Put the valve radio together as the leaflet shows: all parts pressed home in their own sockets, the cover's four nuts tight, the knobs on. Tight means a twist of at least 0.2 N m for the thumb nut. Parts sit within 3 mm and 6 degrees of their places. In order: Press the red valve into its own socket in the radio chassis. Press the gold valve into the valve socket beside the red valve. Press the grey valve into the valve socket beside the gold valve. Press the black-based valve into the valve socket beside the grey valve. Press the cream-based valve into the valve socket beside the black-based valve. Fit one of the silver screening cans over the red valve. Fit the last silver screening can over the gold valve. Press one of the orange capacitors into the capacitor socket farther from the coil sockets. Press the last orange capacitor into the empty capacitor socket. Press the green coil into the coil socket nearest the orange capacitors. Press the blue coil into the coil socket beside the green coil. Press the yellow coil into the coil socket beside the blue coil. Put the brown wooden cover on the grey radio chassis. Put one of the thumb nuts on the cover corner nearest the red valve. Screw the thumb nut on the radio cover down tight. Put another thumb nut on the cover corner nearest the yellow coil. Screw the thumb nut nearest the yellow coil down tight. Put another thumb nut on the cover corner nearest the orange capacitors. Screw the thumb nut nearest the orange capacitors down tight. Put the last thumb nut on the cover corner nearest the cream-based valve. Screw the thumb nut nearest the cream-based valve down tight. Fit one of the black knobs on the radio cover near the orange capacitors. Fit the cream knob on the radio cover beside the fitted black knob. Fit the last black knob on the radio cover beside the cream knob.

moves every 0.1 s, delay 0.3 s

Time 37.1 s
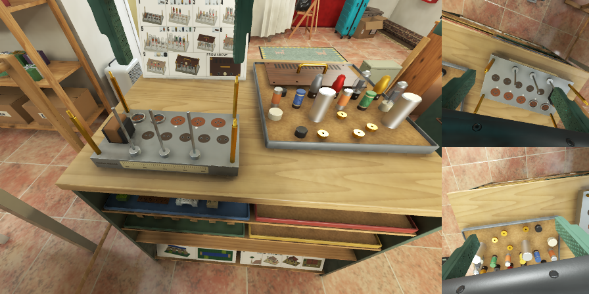C547 R572514304500600500400500497110e614479242 L490520303500600500400500497110e423499284 E498547

hold
E504490
E512465
E522436
E528417
E527420
E519444
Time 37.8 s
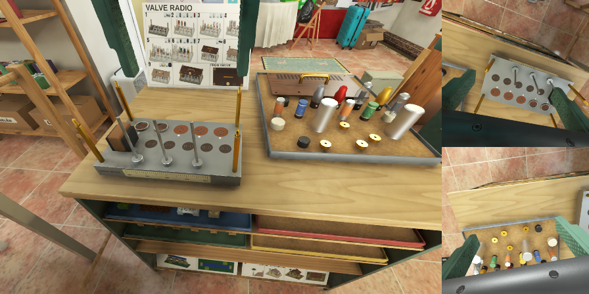C545 R574519299500600500400500498110e615483237 L492525299500600500400500498110e425504281 E500543

hold
hold
hold
hold
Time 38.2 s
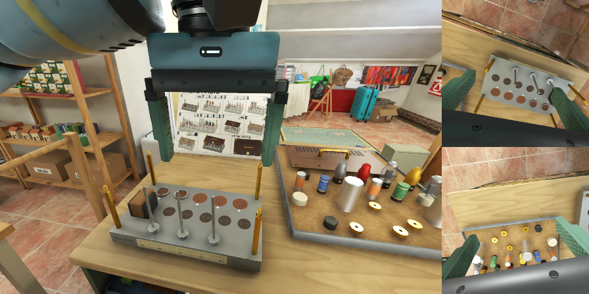C526 R580524289500600500400500509110e615488223 L499530298500600500400500509110e431509288 E506525

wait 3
R500501500 L500501500
Re501497500 Le499498501
Re502494500 Le498496501
Re503491499 Le497494501
Re503490499 Le496493501
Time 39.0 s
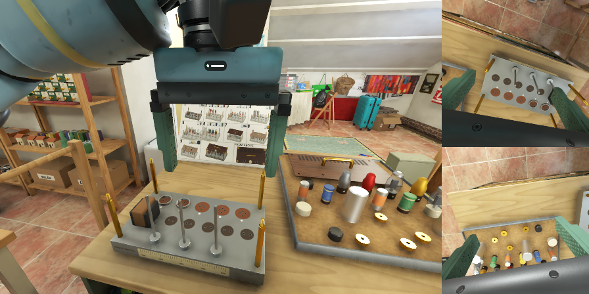C524 R576528289500600500401500511110e610492222 L495534299500600500401500511110e427513290 E506524

R500501500e504488499 L500501500e496492501
Re504486500 Le496491502
Re504484500 Le495490501
Re503484500 Le495489501
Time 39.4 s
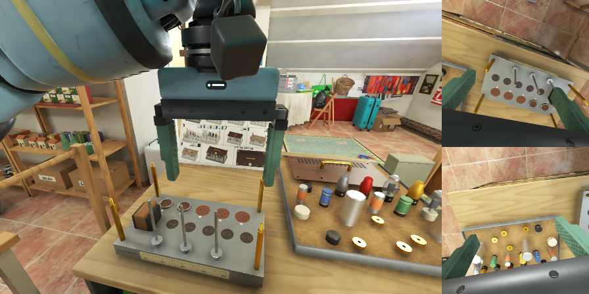C524 R580526291500600500400500510110e615487224 L499532300500600500400500510110e429508291 E506524

Re503485500 Le496490501
Re503485500 Le496490500
Re502485500 Le496489500
Re502486500 Le497490500
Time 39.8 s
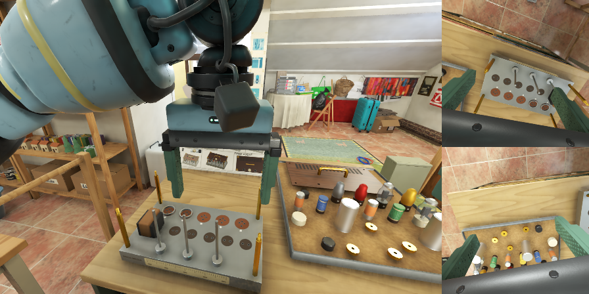C524 R580537291500600500401500511110e616491223 L499543302500600500401500511110e428515294 E506524

R500499500e502488500 L500499500e498492500
Re501491500 Le498493499
R500499500
Re500497500 Le499497500
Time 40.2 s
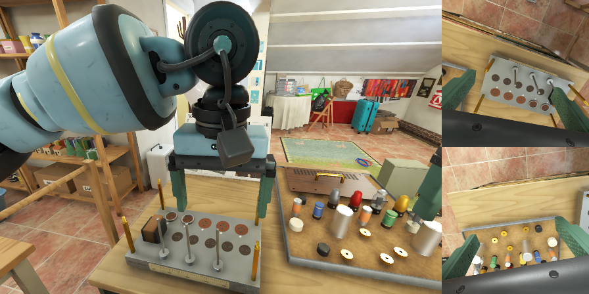C524 R580546294500600500401500511110e617494227 L499552305500600500401500510110e426520297 E506524

hold
hold
hold
hold
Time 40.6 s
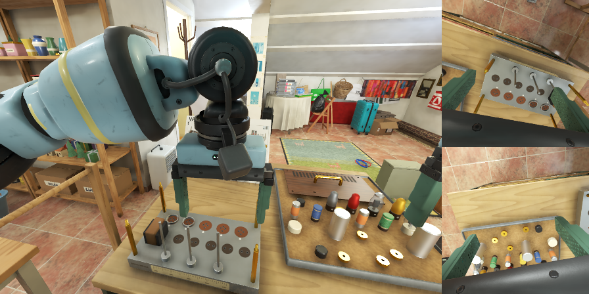C524 R582549296500600500401500510110e620494229 L501555306500600500400500510110e428521297 E506524

hold
B500499503
B500497509
B499494518
B499491528
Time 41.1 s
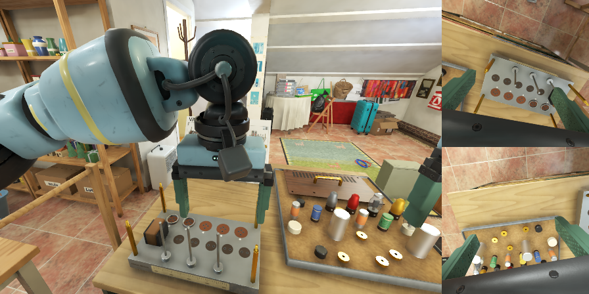C524 R582550296500600500401500510110e620494229 L501555306500600500400500510110e428521297 E506524

B499488538
B499485546
B499483554
B499481560
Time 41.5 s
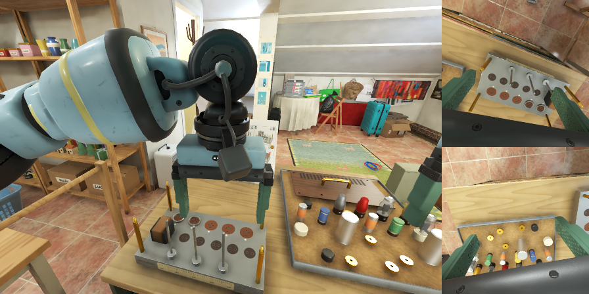C524 R582549297500600500400500509110e620494231 L501555306500600500400500508110e427521296 E506524

B499479566
B499477572
B499476576
B499475579
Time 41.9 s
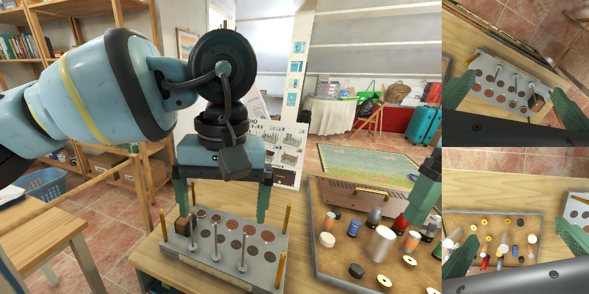C524 R580551297500600500400500509110e618496230 L499557306500600500400500508110e425523296 E506524

B499474581
B499473583
B499474583
B499474581
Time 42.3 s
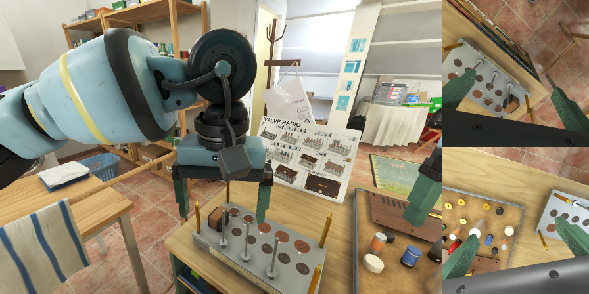C524 R580550300500600500400500507110e619495234 L498556307500600500400500507110e425522296 E506524

B499475578
B499476575
B499478571
B499479565
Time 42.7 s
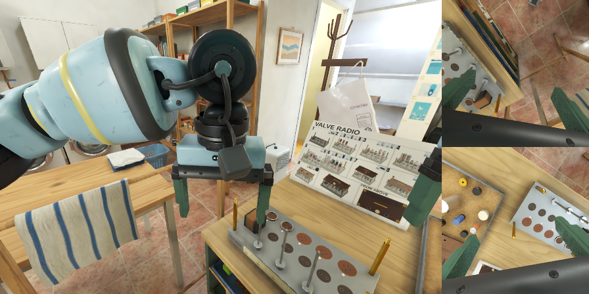C524 R580550298500600500400500507110e619495233 L498555306500600500400500507110e425521294 E506524

B499481558
B499484551
B499487543
B499489535
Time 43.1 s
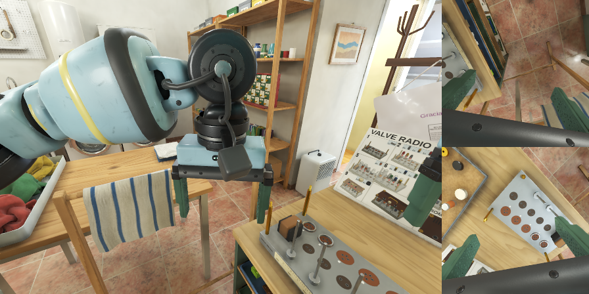C524 R580550298500600500400500508110e619495232 L499555306500600500400500507110e425521295 E506524

B499491526
B500495517
hold
hold
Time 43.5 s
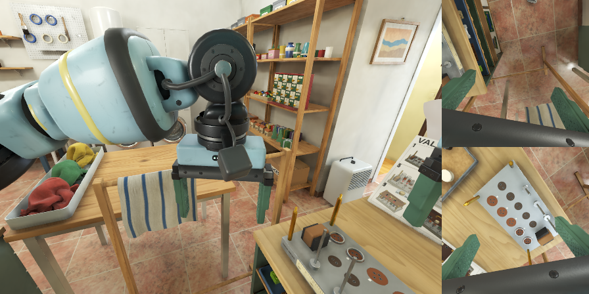C524 R583549296500600500401500510110e620494228 L502554306500600500401500510110e428520297 E506524

hold
hold
hold
hold
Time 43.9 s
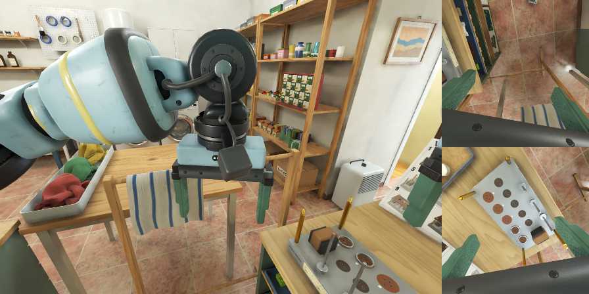C524 R583549295500600500401500512110e620494227 L502554306500600500401500511110e428520298 E506524

hold
E498500
E485504
E459511
E426520
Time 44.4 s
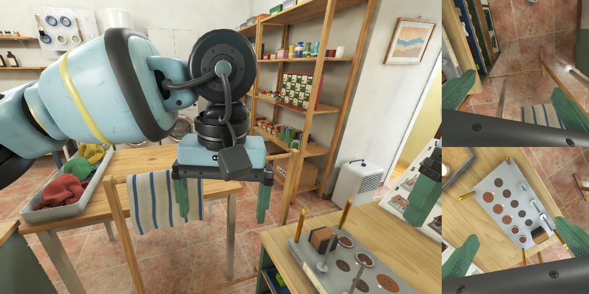C524 R583549295500600500401500512110e620494227 L502554306500600500401500511110e429520298 E506524

E394528
E370534
E358537
E360536
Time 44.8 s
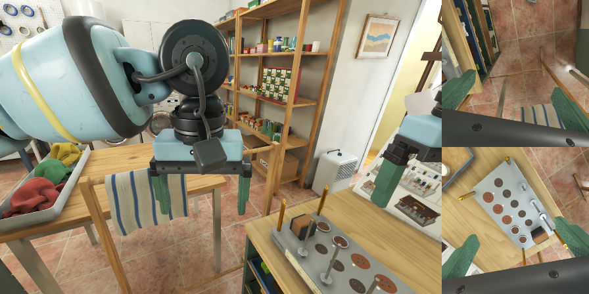C526 R575548303500600500400500501110e619493240 L493553306500600500400500500110e421519290 E498526

E375533
E402526
E438516
hold
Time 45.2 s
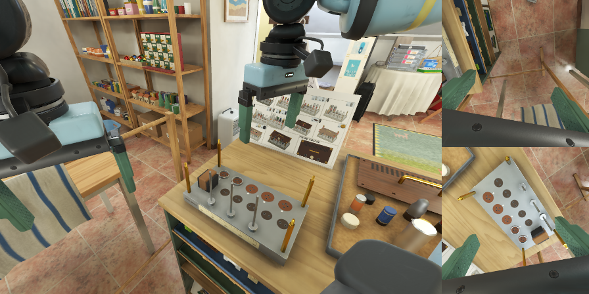C535 R524549331500600500413500450110e594494298 L452555292500600500413500450110e397521242 E465535

hold
hold
hold
hold
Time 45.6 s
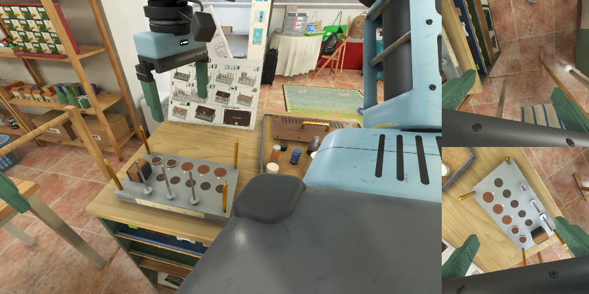C540 R485545335500600500440500420110e562490332 L435551270500600500440500420110e404516202 E446540

hold
R499502504501507500500e500504504
R499504507501514500500e500507506
R499505509501517501500
R499505509502517501500
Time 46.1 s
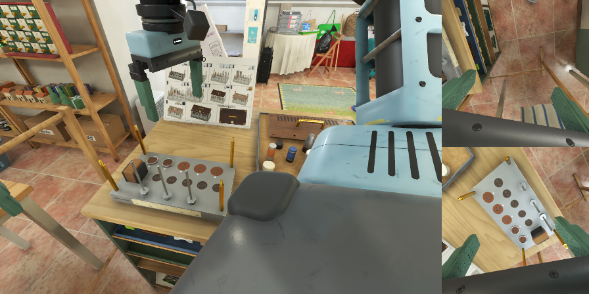C540 R478542333500600501441501419110e555487332 L430547267500600500443500418110e401513198 E445540

R498504508502517501500
R498504507502517500500
R498503508502516500500e498503503
R499503508502516501500e499507507
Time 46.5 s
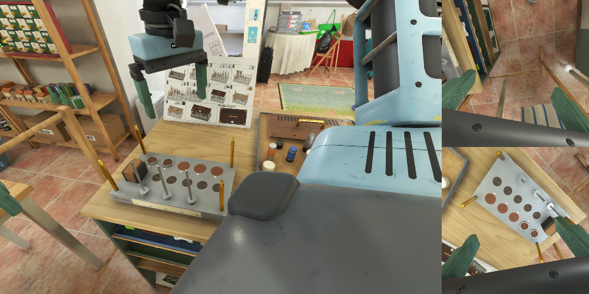C540 R478547341500600503423501436110e555492339 L430551272500600500443500418110e401517203 E445540

R499504508501517501500
R499504508501517501500
R499504508502517501500
R499504508502516501500
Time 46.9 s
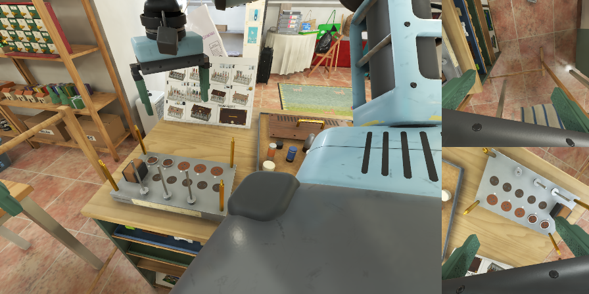C540 R477545340500600505410502457110e554489334 L430547267500600500443500418110e402513198 E445540

R499504508502516500500e497503503
R499503507501516500500e497507507
R499502505501510500500
hold
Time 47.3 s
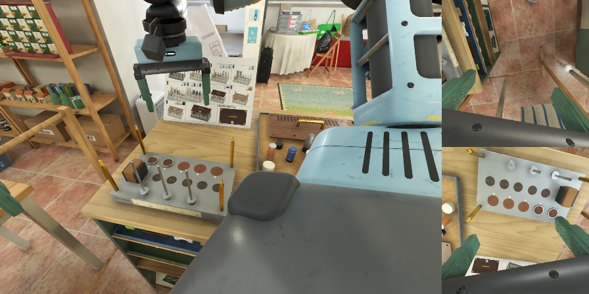C540 R477547343500600508402502481110e553488334 L430547267500600500443500418110e401513198 E445540

hold
hold
R503500512507501501500
R505499524514502501500
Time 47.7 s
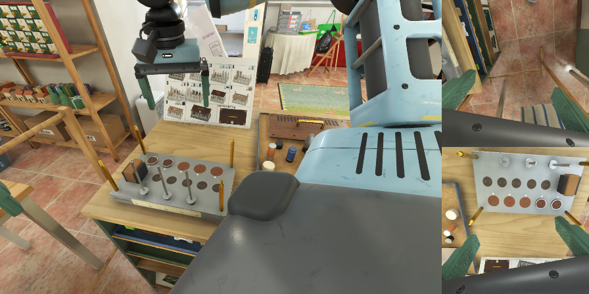C540 R476548345502600509400502493110e552489335 L430548267500600500443500418110e401513198 E445540

R506498528516503500500
R505498527517503500500e503501500
R505499527517503500500e504506504
R506499528517503500500
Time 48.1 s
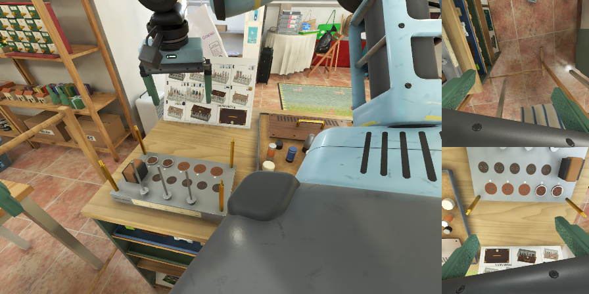C540 R478548351501598522400502495110e554489334 L430548267500600500443500418110e401513198 E445540

R506498528517503500500
R506497526517503500500
R507498526517503500500
R507498526517503500500e502501501
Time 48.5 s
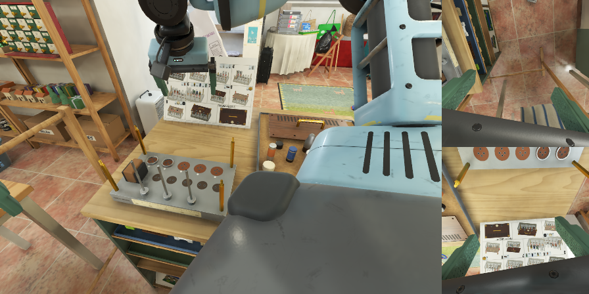C540 R480547363503589545400503500110e555489335 L430547267500600500443500418110e401513198 E445540

R507497527517503500500e502506505
R506497527517503500500e501509508
R505497526517503500500
R504497524516503500500
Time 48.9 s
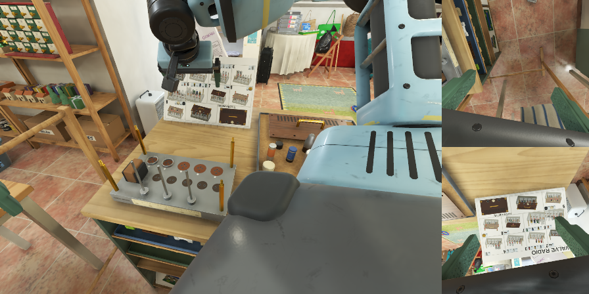C540 R483546374505575565400502505110e556489334 L430547267500600500443500418110e401513198 E445540

R502498515510501500500
hold
hold
hold
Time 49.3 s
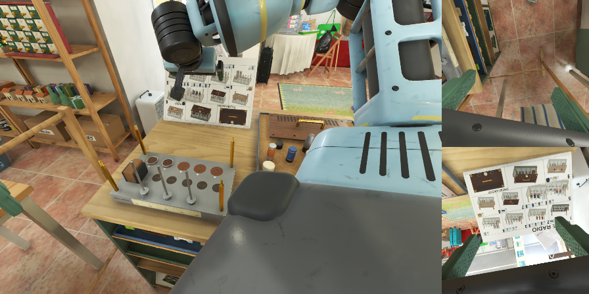C540 R485545385508558581400500510110e555491336 L430547267500600500443500418110e401513198 E445540

R518502495495501501500
R536504490491501501500
R545505488489501502500
R546505487488501501500
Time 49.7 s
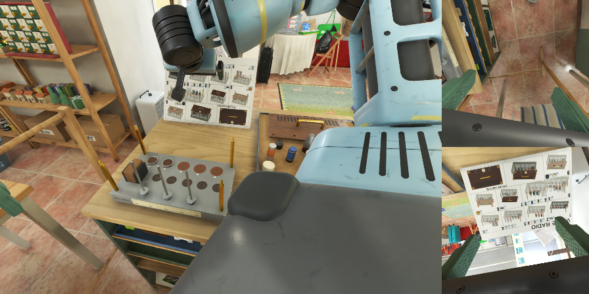C540 R485545385508558581400500509110e555491336 L430548267500600500443500418110e401513198 E445540

R545505487488501501500
R543504488488500501500
R537503490490500501500
R530502491491501500500e523542504
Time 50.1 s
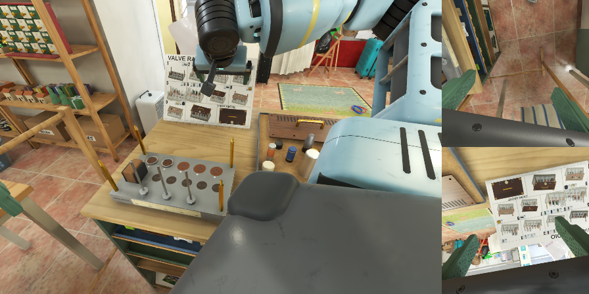C540 R504546380507571570401499511110e574499337 L430547267500600500443500418110e401513198 E445540

R526502492492501500500
R523503493493501500500
R520501493495501500500e512516497
R519501494495501500500e517493486
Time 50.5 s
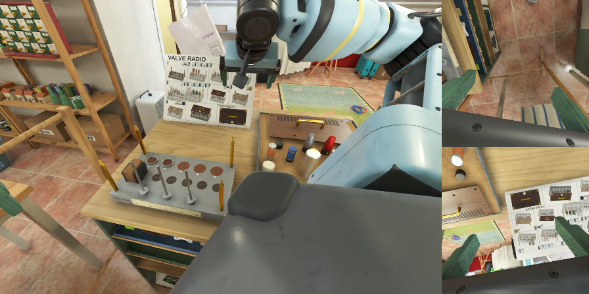C540 R519547375506580560401499511110e590517337 L430547266500600500443500418110e401513198 E445540

R520501493495501500500e521481478
R521503492494500500500e522478472
R530503491492500501500e527477464
R539503489489501501500
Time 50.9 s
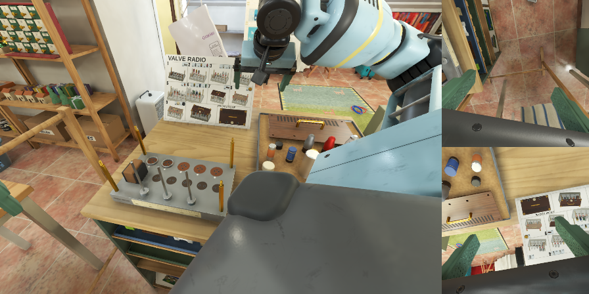C540 R527553378505585553401499512110e596530341 L430552272500600500443500418110e401517203 E445540

R543501487488501501500
R541501486488500501500
R541501486488501501500
R542503486488501501500
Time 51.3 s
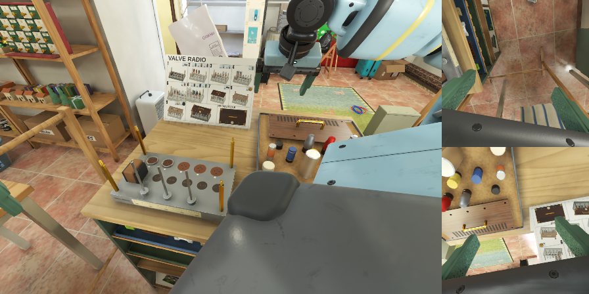C540 R541550368505591541401499512110e608518322 L430548267500600500443500418110e401513198 E445540

R542504487488501501500
R542504487488501501500e513507474
R542505488489500501500
R542505488489500501500
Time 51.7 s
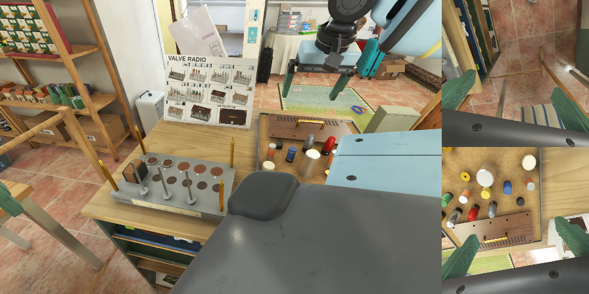C540 R559551362503597525401499513110e617517307 L430548267500600500443500418110e401513198 E445540

R543505487488501501500
R539504487489501501500
R523502492494500500500
R507501497498500499500
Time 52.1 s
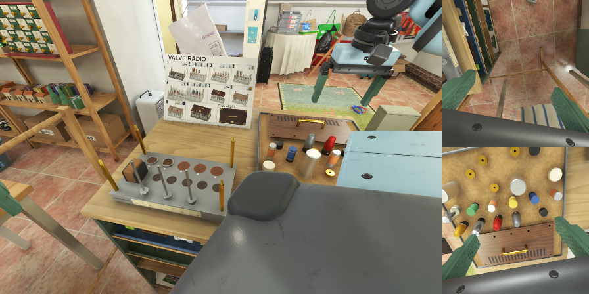C540 R577552357500600508401499513110e622519295 L430547267500600500443500418110e401513198 E445540

hold
hold
R503506507500493500460
R507511514500486500460
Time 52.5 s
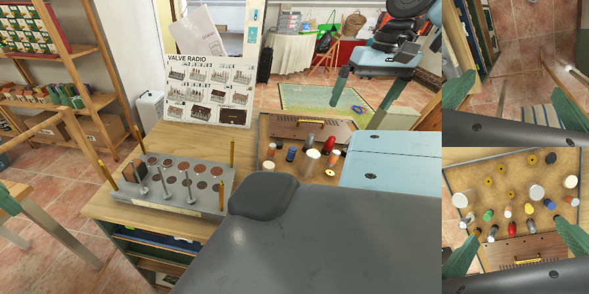C540 R585553354500600500401500514110e624520290 L430547267500600500443500418110e401513198 E445540

R508514517500484500460
R507514517500484500466e500512512
R507515516500483500500
R507516515500483499500
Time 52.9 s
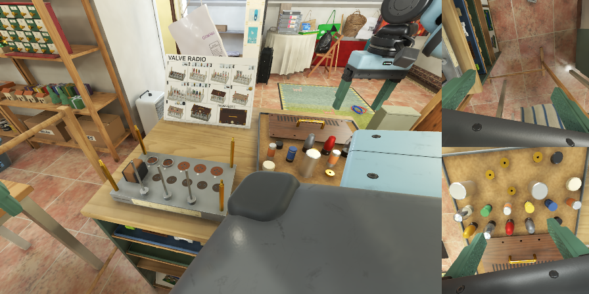C540 R587556358500600500400500501081e624521292 L430547267500600500443500418110e401513198 E445540

R508516515501484499500
R507516516501484500500
R507516516500483500500
R507516516500483500500
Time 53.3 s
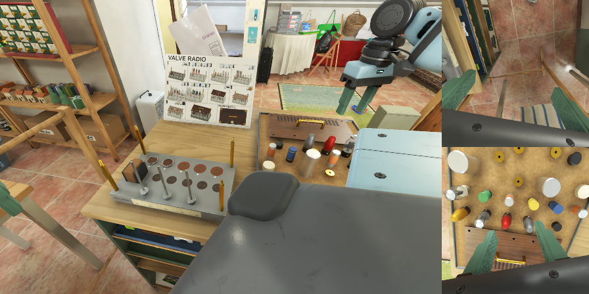C540 R590563364500600500403500476055e624526297 L430547267500600500443500418110e401513198 E445540

R507516515500484500500
R507516516500484499500
R507516516501484499500
R507517515500485500500
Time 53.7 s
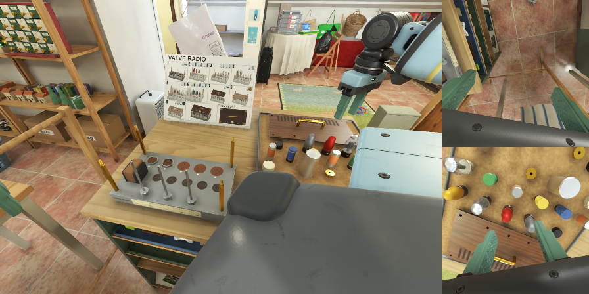C540 R594570371500600500412500453055e623528301 L430547267500600500443500418110e401513198 E445540

R505520509500490500500
R502524503e501509500
R501524500
R501522500
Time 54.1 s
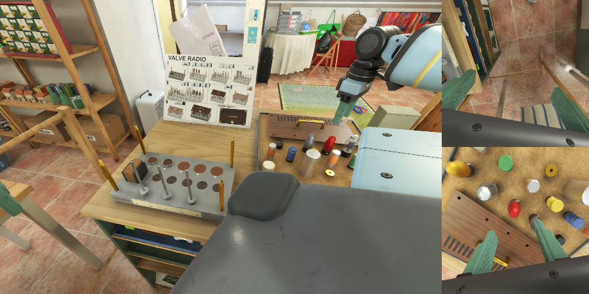C540 R597577378500600500425500434055e622530305 L430547267500600500443500418110e401513198 E445540

R500513500
R500505500
hold
hold
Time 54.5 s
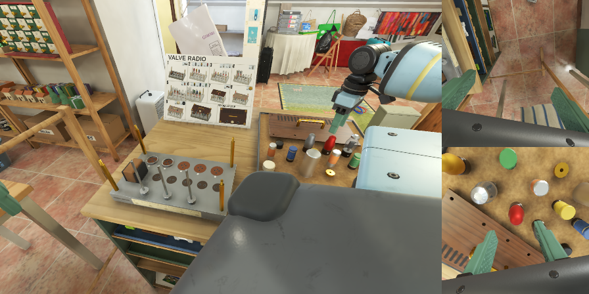C540 R597587378501600500425501433055e622533305 L430547266500600500443500418110e402513198 E445540

R500513498
R501526497500500501500
R501528497
R500522499
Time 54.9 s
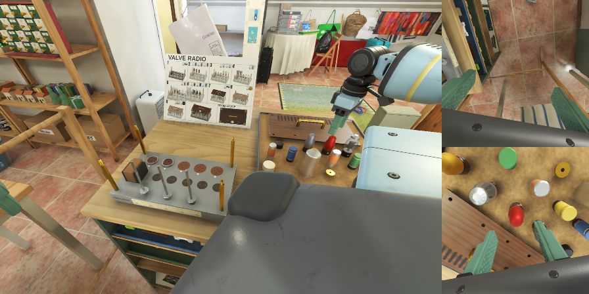C540 R597588378501600500425501433055e622533305 L430547266500600500443500418110e402513198 E445540

R499520500
R499520500e500507502
R499519500
R499517500
